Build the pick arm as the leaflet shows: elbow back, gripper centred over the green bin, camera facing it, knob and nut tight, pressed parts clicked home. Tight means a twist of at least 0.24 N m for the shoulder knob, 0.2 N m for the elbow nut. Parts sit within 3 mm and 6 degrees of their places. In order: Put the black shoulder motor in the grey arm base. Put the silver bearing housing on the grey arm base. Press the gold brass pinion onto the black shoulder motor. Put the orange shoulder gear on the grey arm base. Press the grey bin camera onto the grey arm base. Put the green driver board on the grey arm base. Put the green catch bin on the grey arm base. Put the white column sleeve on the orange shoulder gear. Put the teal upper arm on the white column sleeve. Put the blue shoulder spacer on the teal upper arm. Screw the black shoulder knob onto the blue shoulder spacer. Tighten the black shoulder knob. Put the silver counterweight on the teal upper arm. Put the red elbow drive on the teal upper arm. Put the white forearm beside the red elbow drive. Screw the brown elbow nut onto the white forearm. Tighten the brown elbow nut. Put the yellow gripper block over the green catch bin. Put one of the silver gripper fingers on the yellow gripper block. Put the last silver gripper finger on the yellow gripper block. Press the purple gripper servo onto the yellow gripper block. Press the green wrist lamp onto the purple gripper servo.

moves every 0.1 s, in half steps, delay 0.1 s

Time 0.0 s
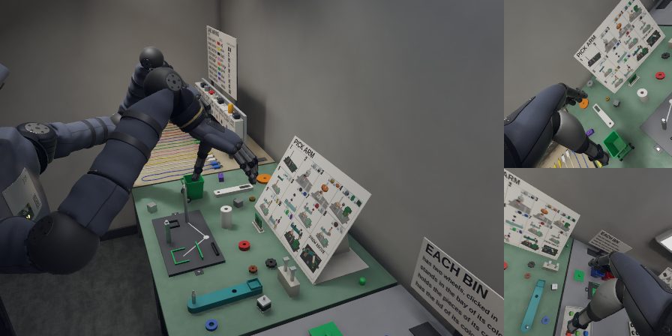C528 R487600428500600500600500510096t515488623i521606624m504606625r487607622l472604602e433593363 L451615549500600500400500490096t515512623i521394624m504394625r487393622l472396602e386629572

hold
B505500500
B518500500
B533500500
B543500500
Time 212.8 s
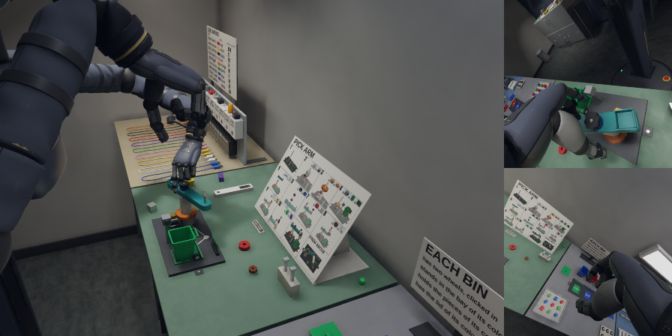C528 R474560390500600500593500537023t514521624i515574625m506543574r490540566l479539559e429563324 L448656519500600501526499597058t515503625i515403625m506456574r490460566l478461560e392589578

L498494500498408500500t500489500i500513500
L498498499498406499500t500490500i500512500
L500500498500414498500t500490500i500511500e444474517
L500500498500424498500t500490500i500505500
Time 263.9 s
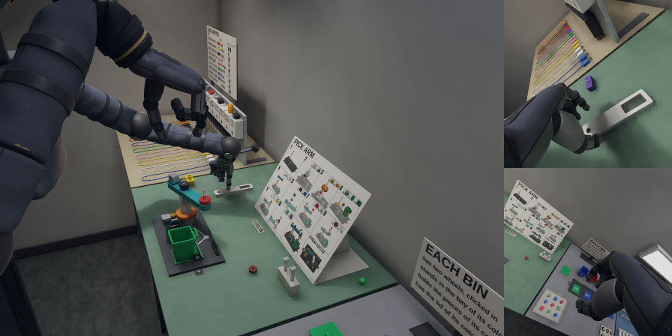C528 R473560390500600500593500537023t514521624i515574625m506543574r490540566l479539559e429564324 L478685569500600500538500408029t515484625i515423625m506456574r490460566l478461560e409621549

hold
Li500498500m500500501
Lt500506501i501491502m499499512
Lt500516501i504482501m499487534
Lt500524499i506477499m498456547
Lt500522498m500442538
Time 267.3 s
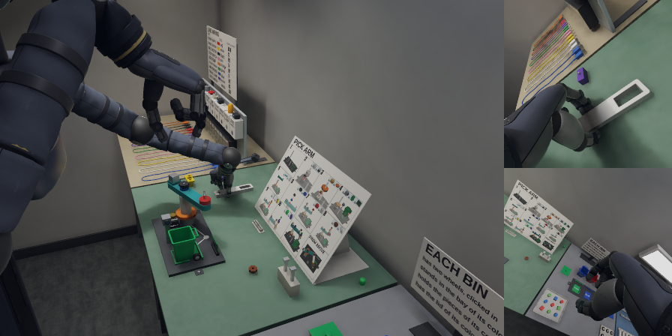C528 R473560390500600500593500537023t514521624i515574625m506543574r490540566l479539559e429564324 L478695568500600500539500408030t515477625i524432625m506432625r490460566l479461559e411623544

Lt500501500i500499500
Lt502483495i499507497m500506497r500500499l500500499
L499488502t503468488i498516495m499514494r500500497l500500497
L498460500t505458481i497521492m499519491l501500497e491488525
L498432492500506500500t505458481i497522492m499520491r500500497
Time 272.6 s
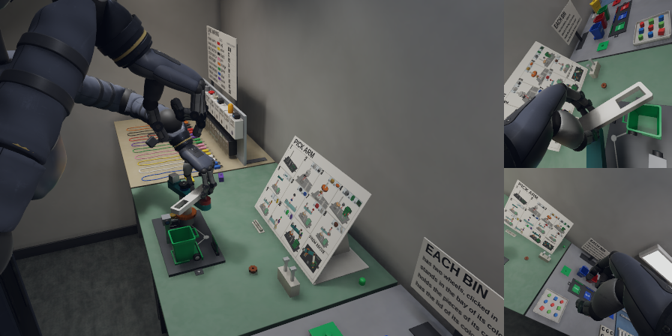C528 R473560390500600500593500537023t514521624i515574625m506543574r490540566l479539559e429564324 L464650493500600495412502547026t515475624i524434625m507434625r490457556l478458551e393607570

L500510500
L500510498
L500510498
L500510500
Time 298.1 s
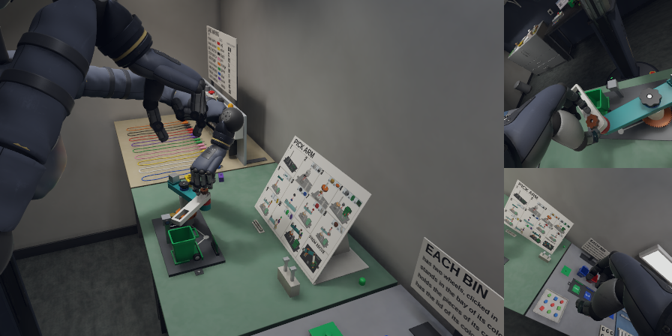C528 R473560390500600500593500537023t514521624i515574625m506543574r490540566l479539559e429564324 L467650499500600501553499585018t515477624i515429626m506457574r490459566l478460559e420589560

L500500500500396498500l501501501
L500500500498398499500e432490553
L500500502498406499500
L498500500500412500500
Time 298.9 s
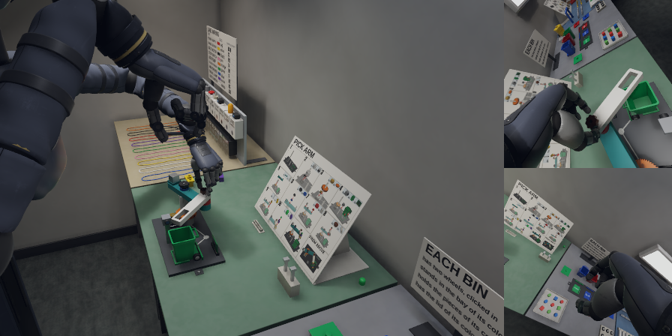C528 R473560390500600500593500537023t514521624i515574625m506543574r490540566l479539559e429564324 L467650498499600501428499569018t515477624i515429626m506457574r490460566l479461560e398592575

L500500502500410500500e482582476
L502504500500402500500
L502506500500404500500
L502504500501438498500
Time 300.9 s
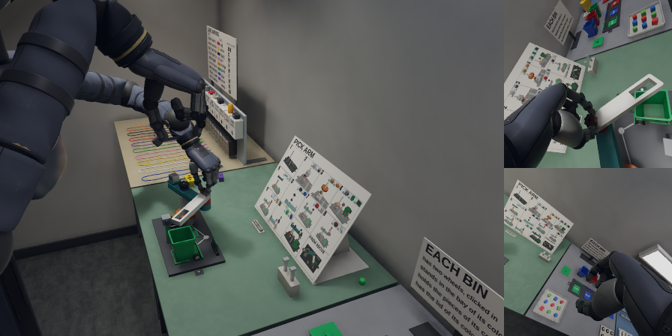C528 R473560390500600500593500537023t514521624i515574625m506543574r490540566l479539559e429564324 L467652499499600501427499568006t510469623i524439625m506456568r490460560l479461555e396598574

L498500499500584500500t511485496i495517493m500500497r500499497l500499498
L498500500500584500500t510486496i498515495m500500497l500499498
L499502502498586500500t507487496i501512496m500500497r500499498
L497502503498590500500t503488497i501511497m500499498r500499498l500499499
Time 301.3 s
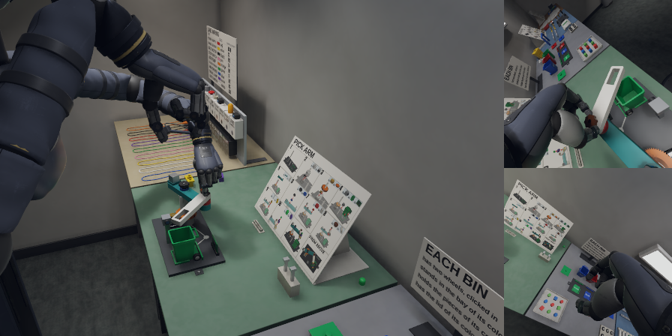C528 R473560390500600500593500537023t514521624i515574625m506543574r490540566l479539559e429564324 L467651499500600501482499598009t518471624i515437625m506456564r490459558l478460552e403596570

L497502503500592500500t500489497l500499499
L497502503500594502500t499487496i502516495r500499499
L497502503502594501500r500498499
L499502502502592500500e566482447
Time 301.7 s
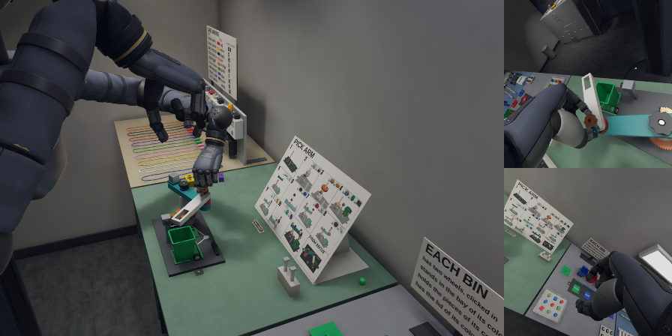C528 R473560390500600500593500537023t514521624i515574625m506543574r490540566l479539559e429564324 L466652499500600501550499587009t517470624i515436626m506455563r490458556l478459551e416598560

L500500502500592500500
L501500504500592500500e556480443
L501502504502592500500t501485496i503517494
L500502502502592500500t500485496i503518494e548456452
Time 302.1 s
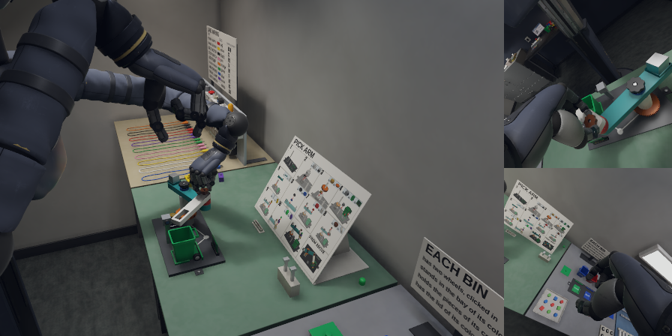C528 R473560390500600500593500537023t514521624i515574625m506543574r490540566l479539559e429564324 L467652499501600500594499534009t517470624i515437625m506455563r490457556l478459551e428593548

L500502502502570500500e539446466
L501502504500534500500t500483495
hold
L500502502500500500500
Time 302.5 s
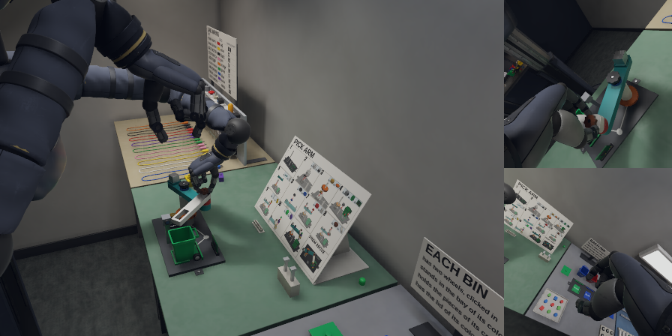C528 R473560390500600500593500537023t514521624i515574625m506543574r490540566l479539559e429564324 L467652499501600500600499502009t516471624i515437625m506455563r490457556l478459551e433586544

hold
Lt501492498i502509498
Lt501500500i500501500
Lt500502500i500499500
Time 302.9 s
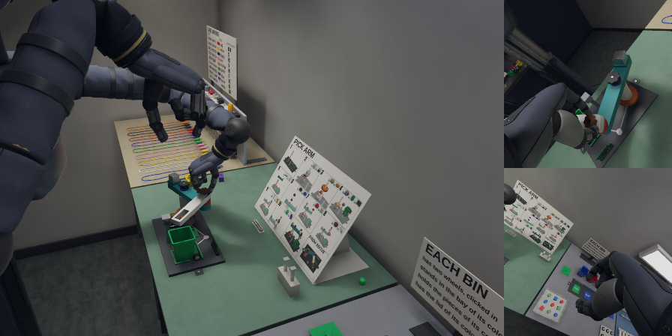C528 R473560390500600500593500537023t514521624i515574625m506543574r490540566l479539559e429564324 L467652499501600501600499502011t516471624i515436626m506455563r490457556l478459551e433586544

Lt500503500i500498500
Lt500504500i500497500
Lt500504500i500495500m500500502r500501502l500501501
Lm500501505r500503503l501503503
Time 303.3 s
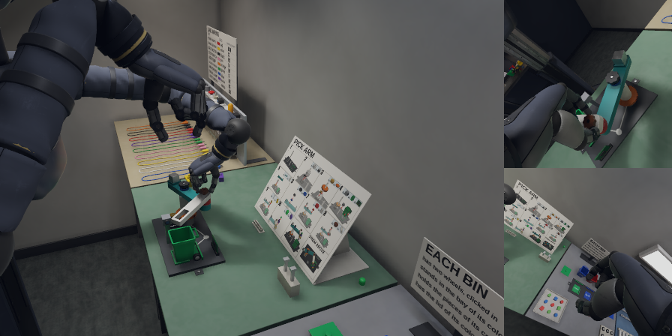C528 R473560390500600500593500537023t514521624i515574625m506543574r490540566l479539559e429564324 L467652500501600500600499503016t516475624i515433626m506455563r490457556l478459551e433586544

Lm500500506r500501505l501502505
L500498500m500500506r500501503l500501503
Lt499500500m500500502r499499505l500500502
L500498500500476500500m500500502r500501505l500499503
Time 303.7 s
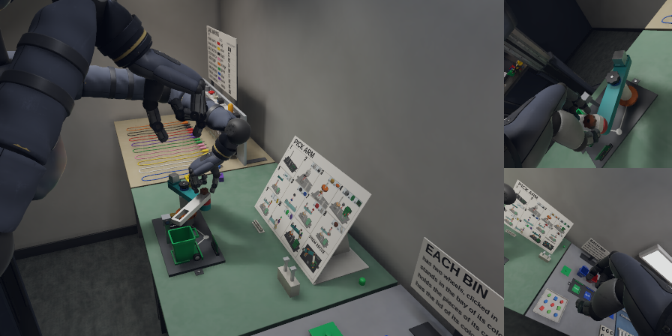C528 R473560390500600500593500537023t514521624i515574625m506543574r490540566l479539559e429564324 L467652500501600500600499503019t516477624i515430626m506456570r490459561l478461555e433586544

L500494500500434500500m500500502r500501505
L500492502500406500500l500499503e460508555
L500494502500396500500m500500502e448504566
L498498500500394500500m500500502l500500501
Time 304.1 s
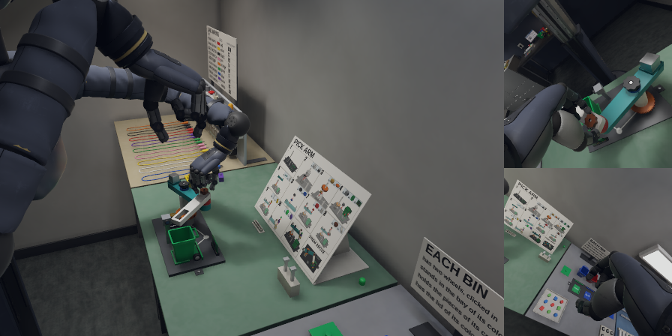C528 R473560390500600500593500537023t514521624i515574625m506543574r490540566l479539559e429564324 L467651500500600502573499568018t515477624i515430626m506456572r490460566l478460559e426588554

L498500499498394500500
L500500500498396499500m500500502l501501501e426498569
L500498500500396498500l501501500
L498498500500400498500
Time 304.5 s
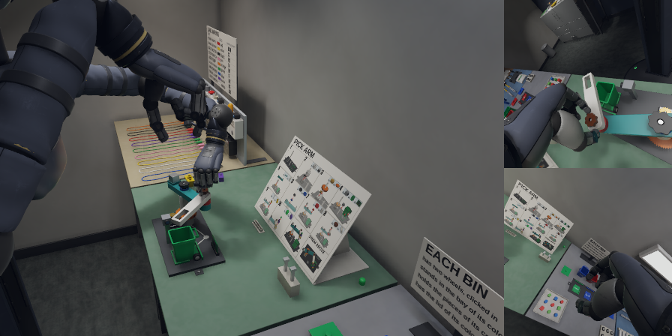C528 R473560390500600500593500537023t514521624i515574625m506543574r490540566l479539559e429564324 L467651500499600502513498599018t515477624i515430626m506456574r490460566l479461560e412588568

L498498500498410499500e444480542
L500498500498416499500
L501498498500422498500
L499498496500426500500e468514514
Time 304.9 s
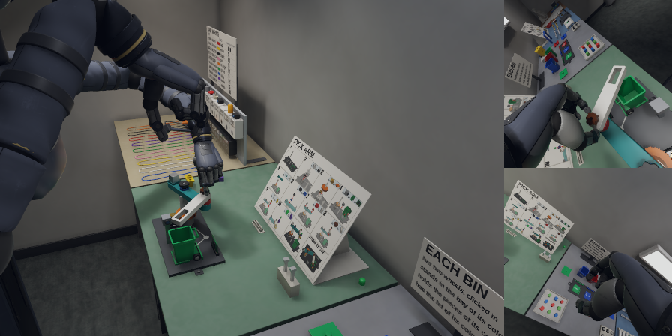C528 R473560390500600500593500537023t514521624i515574625m506543574r490540566l479539559e429564324 L467650500499600501451499587018t515476624i515430626m506456574r490460566l479461559e402584575

L497498497498424500500e465548506
L498500499498418500500e470570495
L502498501500414498500e479584480
L504502501501408498500e496584466
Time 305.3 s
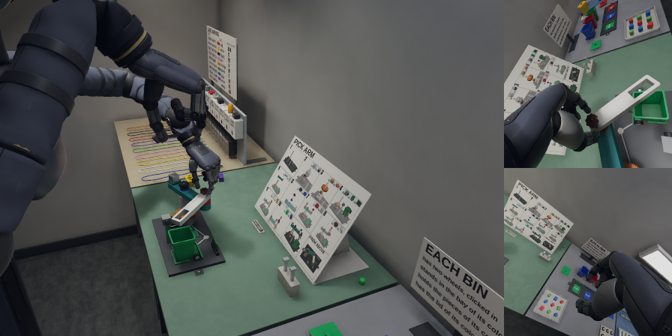C528 R473560390500600500593500537023t514521624i515574625m506543574r490540566l479539559e429564324 L467650499499600499410499544018t515476624i515430626m506456574r490460566l479461559e396598574

L502506500502400500500
L501504498502426500500
L501502498502468500500
hold
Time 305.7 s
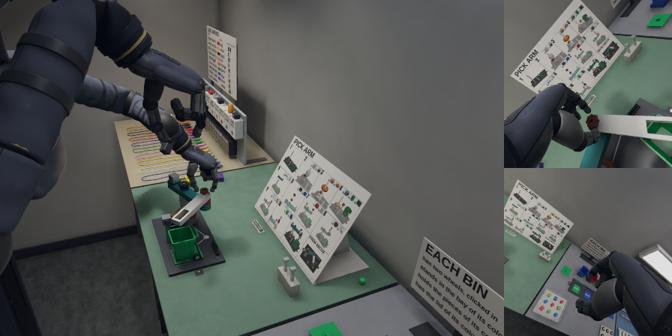C528 R474560390500600500593500537023t514521624i515574625m506543574r490540566l479539559e429564324 L467651499500600499400500494018t515476624i515430626m506456574r490460566l479461559e399608567

hold
L499500502500500500500
L500500500
Lt500496500i500506499
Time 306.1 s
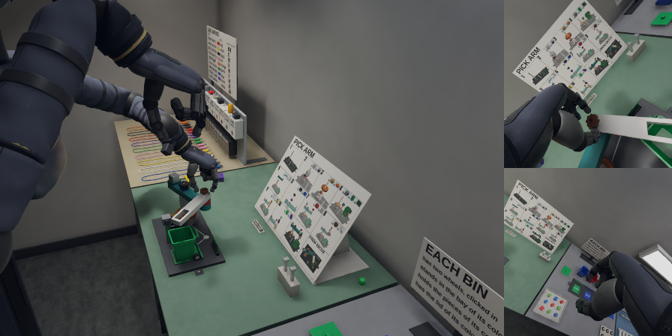C528 R473560390500600500593500537023t514521624i515574625m506543574r490540566l479539559e429564324 L467651499500600499400500494018t515476624i515430626m506456574r490460566l479461559e399608567

hold
Lt500496500i500506500
Lt500496500i500504500
Lt500499500i500502500
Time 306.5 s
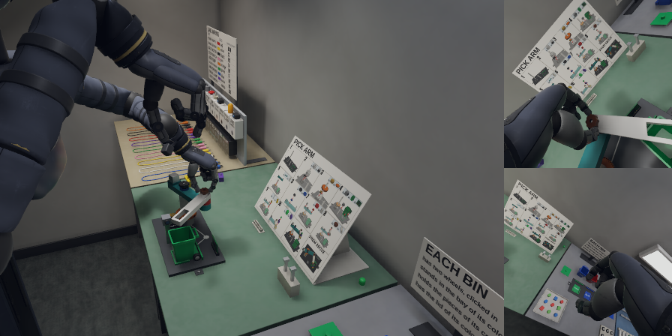C528 R473560390500600500593500537023t514521624i515574625m506543574r490540566l479539559e429564324 L467651499500600499400500494012t515473624i515435626m506456574r490460566l479461559e399608567

Lt502483495i503517494m500500498r500500498l500500499
Lt503468487i505530486m500500497r500500497l500500497
Lt504466485i506532484m500500497l501500497
L500498500500512500500i505531485m500500497r500500497
L500500498500544500500t504468487i504530486m500500497r500500497l501499498
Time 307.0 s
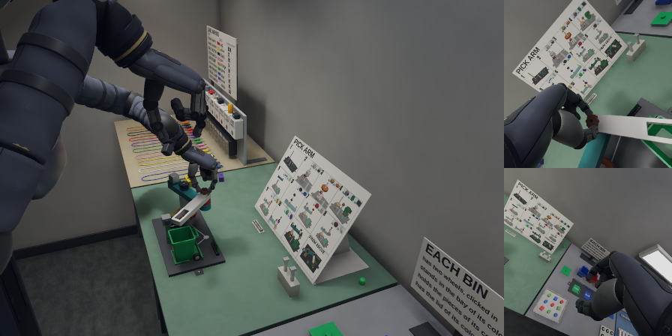C528 R473560390500600500593500537023t514521624i515574625m506543574r490540566l479539559e429564324 L467651499500600499400500495008t515470624i516438625m507456571r490460563l479461557e398608567

L500500498500574500500t504470488i505528487m500500497l500500498
L500500500500586500500t503473489i504526489m500500497r500500497l500500498
L500502500498586500500t503476491i504523491m500500497r500500497l500500498
L498502500498582500500t502479493i502520493m500500497l500499498
